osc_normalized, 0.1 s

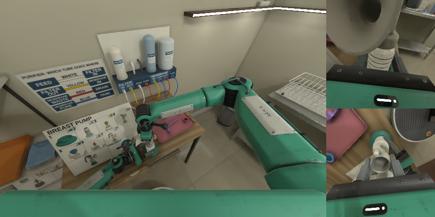R 424 81 940, 0 0 -100, -100 -2 0, 44. L 427 76 835, 56 -82 -14, -82 -57 0, 52. Base. Camera 134 2 1496, 68 0 -73, 0 -100 0

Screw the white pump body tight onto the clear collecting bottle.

[-0.001, -0.001, -0.007, -0.002, 0.001, -0.056, 0.37, 0.000, 0.000, 0.000, 0.000, 0.000, 0.000, 0.24, 0.000, 0.000, 0.000]
